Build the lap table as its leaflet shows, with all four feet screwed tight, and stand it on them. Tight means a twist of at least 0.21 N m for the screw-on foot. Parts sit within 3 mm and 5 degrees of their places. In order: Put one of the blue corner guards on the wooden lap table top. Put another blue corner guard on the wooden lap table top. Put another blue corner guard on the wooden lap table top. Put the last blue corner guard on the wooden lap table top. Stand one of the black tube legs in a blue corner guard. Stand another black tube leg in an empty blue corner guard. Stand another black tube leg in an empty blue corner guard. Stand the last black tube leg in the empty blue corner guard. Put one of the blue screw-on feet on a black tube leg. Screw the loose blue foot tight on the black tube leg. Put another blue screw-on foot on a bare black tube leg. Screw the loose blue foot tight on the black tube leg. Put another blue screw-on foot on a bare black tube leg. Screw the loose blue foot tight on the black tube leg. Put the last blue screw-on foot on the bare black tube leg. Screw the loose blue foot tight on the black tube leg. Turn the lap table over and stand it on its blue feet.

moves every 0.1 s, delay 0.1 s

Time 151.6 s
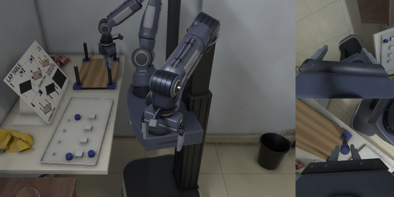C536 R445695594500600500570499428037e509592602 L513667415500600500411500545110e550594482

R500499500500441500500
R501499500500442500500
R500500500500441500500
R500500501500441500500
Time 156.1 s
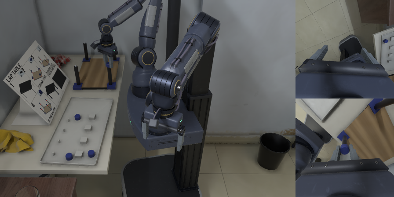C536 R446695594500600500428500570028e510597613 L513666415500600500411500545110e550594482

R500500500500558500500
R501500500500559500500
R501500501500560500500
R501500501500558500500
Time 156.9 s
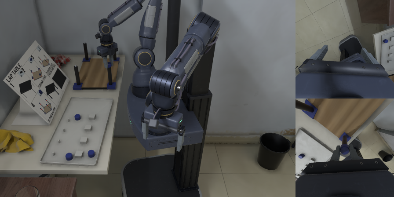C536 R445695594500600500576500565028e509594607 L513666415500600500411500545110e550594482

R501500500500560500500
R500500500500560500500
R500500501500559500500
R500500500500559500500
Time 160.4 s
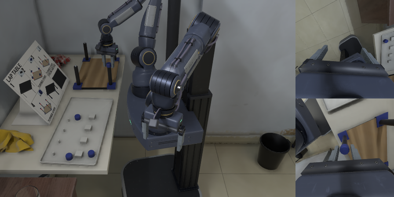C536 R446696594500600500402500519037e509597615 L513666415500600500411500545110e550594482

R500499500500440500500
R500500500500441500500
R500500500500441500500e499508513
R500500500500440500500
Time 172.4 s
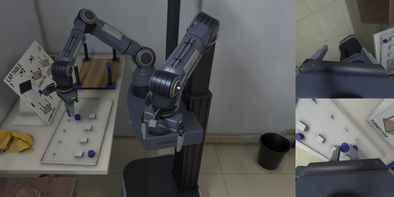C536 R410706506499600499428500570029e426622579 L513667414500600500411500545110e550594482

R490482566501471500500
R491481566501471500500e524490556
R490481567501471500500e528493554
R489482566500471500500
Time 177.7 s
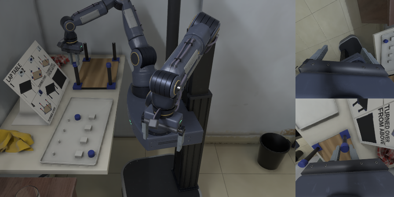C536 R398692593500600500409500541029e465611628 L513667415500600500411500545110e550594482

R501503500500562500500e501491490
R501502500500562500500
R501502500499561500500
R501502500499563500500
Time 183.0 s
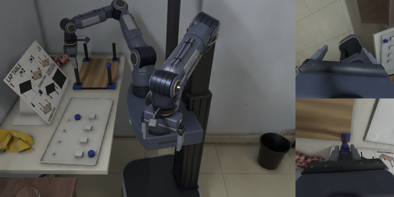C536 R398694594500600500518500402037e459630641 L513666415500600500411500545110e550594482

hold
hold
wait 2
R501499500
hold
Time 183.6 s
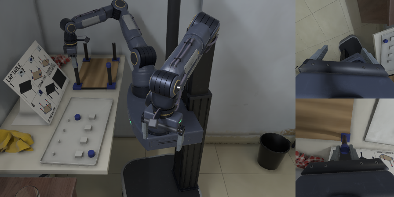C536 R398694594501600500518499402029e459630641 L513666415500600500411500545110e550594482

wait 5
R502499500
hold
hold
R501499500500523500500
R501499500500547500500e505485493
R501499500500560500500
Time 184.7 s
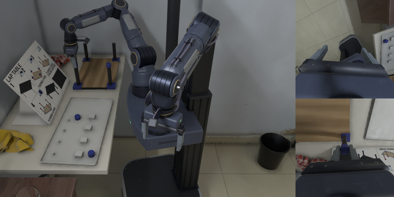C536 R398694594500600499498499400029e460629641 L513666415500600500411500545110e550594482

R501499500500561500500
R501499500500561500500e506481488
R501499500500559500500
R501499500500559500500
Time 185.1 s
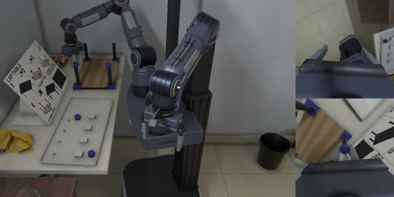C536 R398694594500600499423499436029e462621636 L513667415500600500411500545110e550594482

R501499500500560500500e504484487
R501499499500560500500
R501499499500559500500
R501499499500560499500e503488487
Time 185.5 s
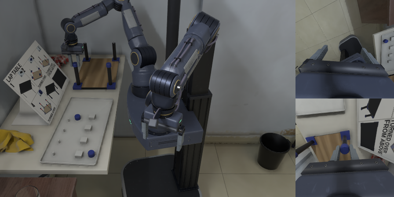C536 R399695593499600500401499516029e464614631 L513666415500600500411500545110e550594482

R502499499500559499500
R502499499500561500500
R501499499500560500500e502491490
R501499500500560499500
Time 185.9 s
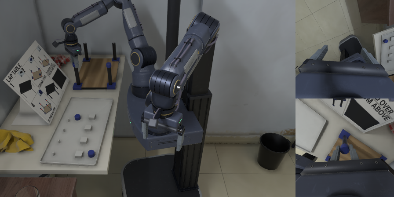C536 R399695593499600500447499585029e465609625 L513666415500600500411500545110e550594482

R501499500500559500500
R501499500500561500500
R501499500500561500500e501494492
R501499500500560500500
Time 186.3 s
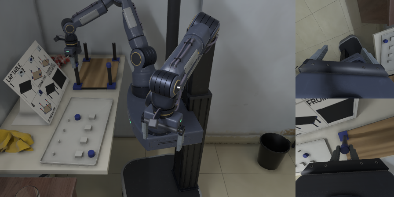C536 R398695593500600500530500596029e465606621 L513666415500600500411500545110e550594482

R501499500499559500500
R501499500500559500500
R501499500500561500500
R501499500500560500500e501496495
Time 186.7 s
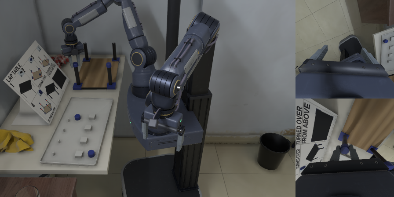C536 R398695593500600500591500542029e465603617 L513667415500600500411500545110e550594482

R501499500500560500500
R501499500500560500500
R501499500500557500500
R501499500500544500500
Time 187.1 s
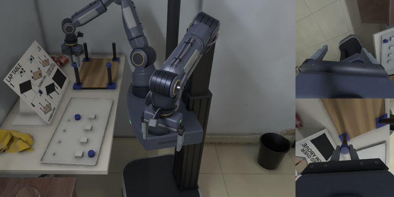C536 R398695593500600500591500459029e465602614 L513667415500600500411500545110e550594482

R501499500500528500514
R501499500500513500508
R501499500500505500500
hold
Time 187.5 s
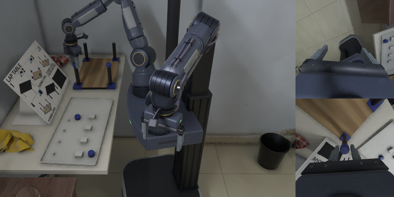C536 R398695593500600500571500430043e465601612 L513667415500600500411500545110e550594482

hold
hold
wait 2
R501499500500476500500e500503506
R501500500500452500500
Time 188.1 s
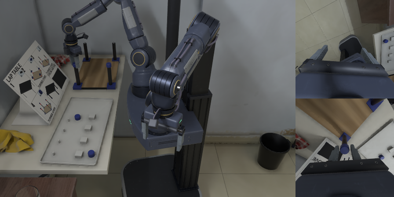C536 R398695593500600500571500429037e465601612 L513667415500600500411500545110e550594482

R501500501500440500500
R501500500500441500500
R501499500500439500500
R500500500500440500500e499506509
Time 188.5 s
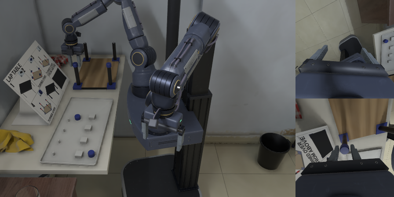C536 R398695593500600500600500496037e466602615 L513666415500600500411500545110e550594482

R500500500500440500500
R500500500500440500500
R501499500500439500500e499506510
R501499500500439500500
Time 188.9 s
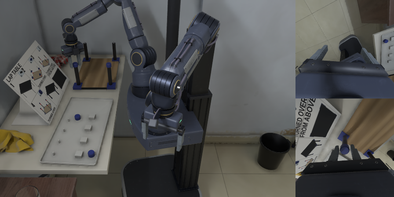C536 R398695593500600500570500572037e465604618 L513666415500600500411500545110e550594482

R501499500500441500500
R501499500500441500500
R501499500500439500500e498509512
R501500500500441500500
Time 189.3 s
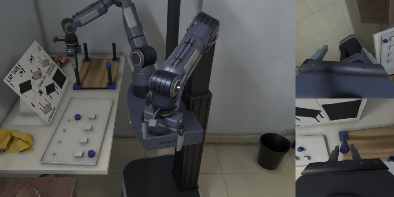C536 R399694593500600500490500600037e465607622 L513666415500600500411500545110e550594482

R500500500500439500500
R500500500500440500500e497512512
R500500500500441500500
R501500500500441500500
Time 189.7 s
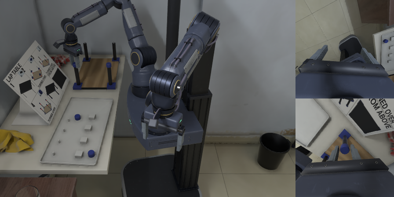C536 R399695593500600500418500558037e464611627 L513667415500600500411500545110e550594482

R500499500500439501500e496514514
R501499500500439500500
R501499499500439500500
R501500499500440500500e495518513
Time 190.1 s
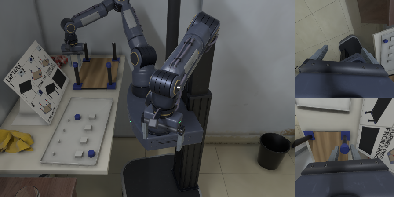C536 R399695593500600499403500477037e463617633 L513666415500600500411500545110e550594482

R501500500500440501500
R500500500500440501500
R500499500500441500500e494520512
R500499500500444500500
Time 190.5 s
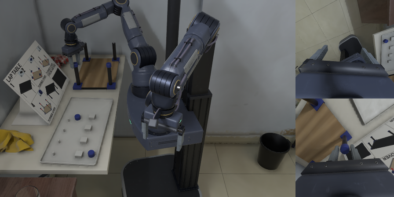C536 R399695594500600499453499411037e462623638 L513666415500600500411500545110e550594482

R501499500500456500500
R501499500500472500483
R501500500500486500500
hold
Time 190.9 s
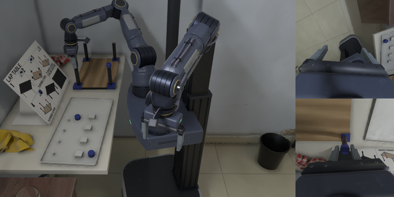C536 R398694594500600499515499401037e460630641 L513666415500600500411500545110e550594482

hold
R501499500
hold
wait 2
R501499500500524500500e502494497
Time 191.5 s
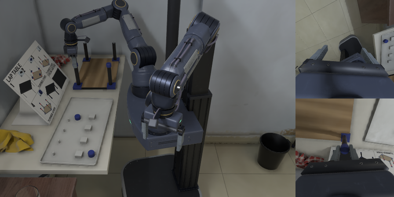C536 R398695594500600499519499402029e460630641 L513666415500600500411500545110e550594482

R501499500500548500500
R501500500500559500500e505482490
R501500500500559500500
R501500500500560500500
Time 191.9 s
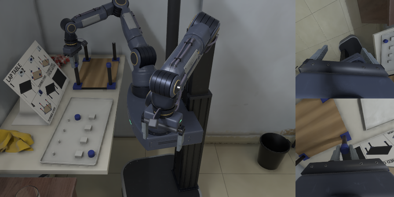C536 R398695594500600499457499410029e461625639 L513666415500600500411500545110e550594482

R501500500500561500500e504483487
R501500500500560500500
R501500500500560499500
R501500500500559499500e503486487
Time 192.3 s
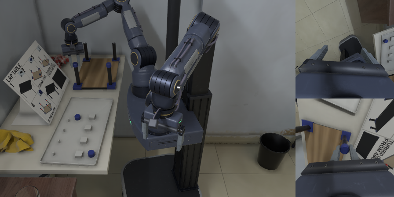C536 R399695593499600500403499474029e463618634 L513667415500600500411500545110e550594482

R501500500500560500500
R501500500500560500500
R501500500500561499500e501489489
R501500500500559499500
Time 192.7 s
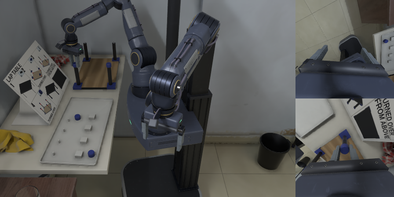C536 R399695593499600500416499555029e465611628 L513666415500600500411500545110e550594482

R501500500500560500500
R501500500500560500500e502492490
R501500500500560500500
R501500500499560500500
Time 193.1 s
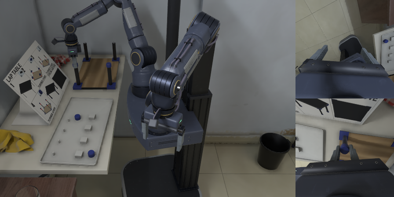C536 R398695593500600501487499599029e465607623 L513667415500600500411500545110e550594482

R501500500499559500500
R501500500500560500500e501495493
R501500500500560500500
R501500500499560500500
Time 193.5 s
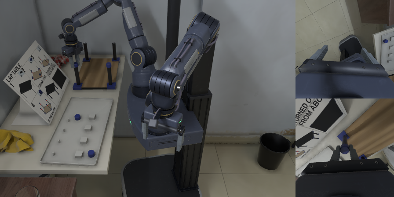C536 R398695593500600501566500575029e465605619 L513667415500600500411500545110e550594482

R501500500499560500500
R501500500500559500500
R501500500500560500500e501497494
R501500500500561500500
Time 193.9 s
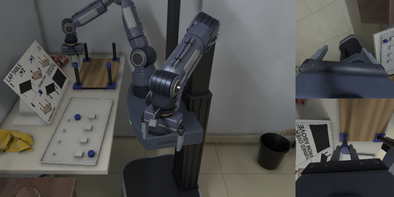C536 R398695593500600500600500500029e465602615 L513667415500600500411500545110e550594482

R501500500500557500500
R501500500500545500500
R501500500500528500515
R501500500500513500508
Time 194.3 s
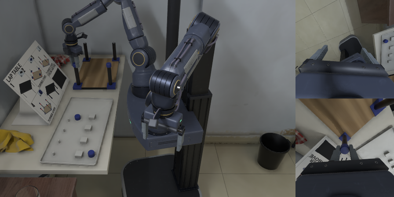C536 R398695594500600500576500435029e466601613 L513666415500600500411500545110e550594482

hold
hold
R500499500500500500500
hold
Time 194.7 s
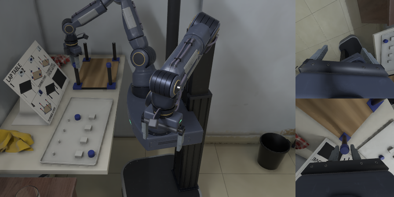C536 R398695594500600500571500430037e466601613 L513666415500600500411500545110e550594482

hold
R501500500
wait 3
R500499500500476500500
R500499500500453500500e499504508
R501499500500442500500
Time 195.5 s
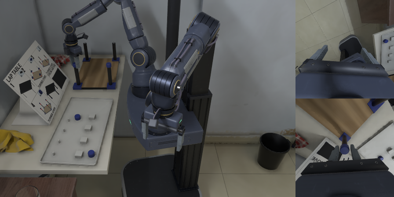C536 R398695594500600500579500438037e465601613 L513666415500600500411500545110e550594482

R501500500500440500500
R501500499500440500500
R501500500500440500500e499505509
R501500500500441500500
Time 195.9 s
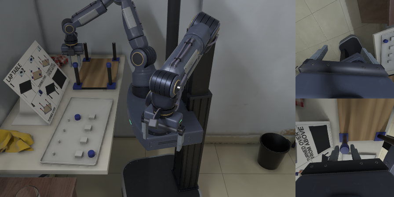C536 R398695593500600500598500518037e465603616 L513667415500600500411500545110e550594482

R501500500500441500500
R501499500500439500500
R501499500500440500500e499507511
R500499500500440500500
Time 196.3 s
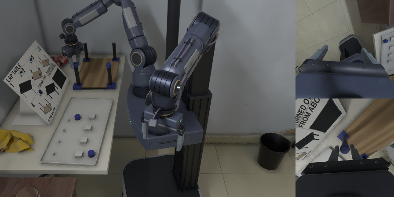C536 R398695593500600500552500585037e465604619 L513667415500600500411500545110e550594482

R500500500500441500500
R500499500500440500500e498509510
R501500500500441500500
R501500500500441500500
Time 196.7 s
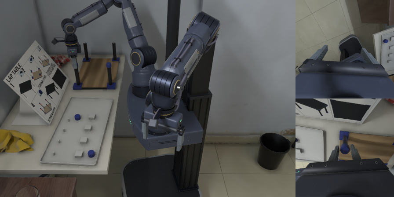C536 R398695593500600500469500595037e465608624 L513667415500600500411500545110e550594482

R501500500500441500500e497511513
R501499500500440500500
R500500500500441500500
R500500500500441500500e497515513
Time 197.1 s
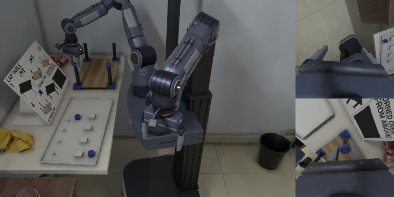C536 R399695593500600500408500540037e464612629 L513666415500600500411500545110e550594482

R501500500500440500500
R501499500500441501500e497516514
R501499500500440501500
R501500500500441500500
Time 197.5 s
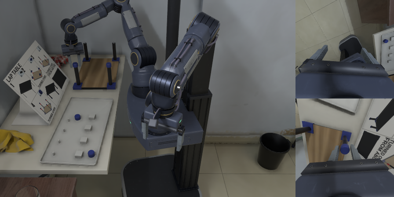C536 R399695593500600500410500457037e463618634 L513666415500600500411500545110e550594482

R501500499500440500500e494520512
R500499500500440500500
R500499500500443500500
R501499500500457500500e495514508
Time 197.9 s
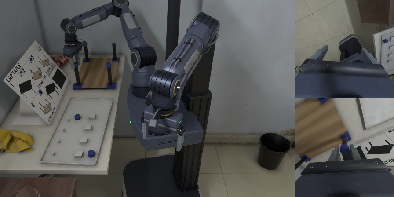C536 R399695594500600499473499404037e461626639 L513667415500600500411500545110e550594482

R501500500500472500484
R501500500500486500500
hold
hold
